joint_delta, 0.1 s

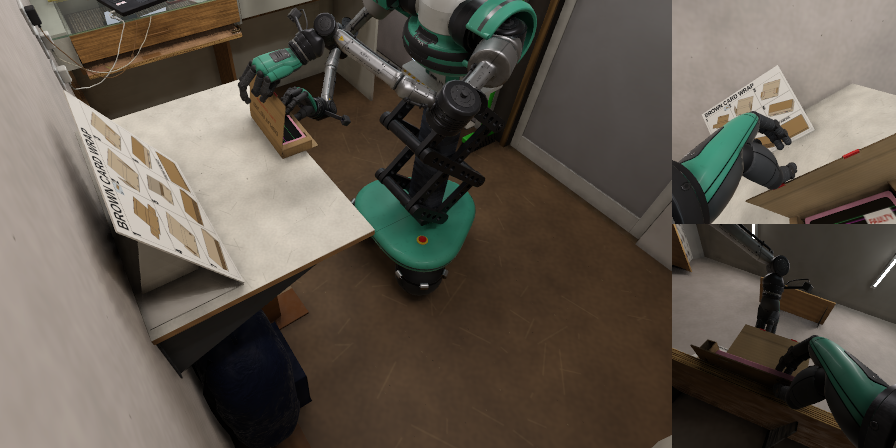R joints 36 35 -63 97 -110 -53 142, 558 -24 964, 91 41 0, 0 0 100, 15, tips 14 32 124, 23 61 125, 6 61 125, -10 43 56, -22 42 50. L joints 89 30 -64 94 34 -73 62, 665 56 1105, 41 -14 -90, -91 -5 -41, 28, tips 15 -26 124, 24 -68 125, 6 -68 125, -10 -40 66, -21 -39 60. Torso joints 230. Base. Camera 953 918 1694, -33 -56 -77, -86 51 -1

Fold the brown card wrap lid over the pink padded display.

R500500501501501501499486t502521493i499491497m500490495r500500500l501499501 L490505504530526463504501t500500500i500500500m500500500r500500500l500500500
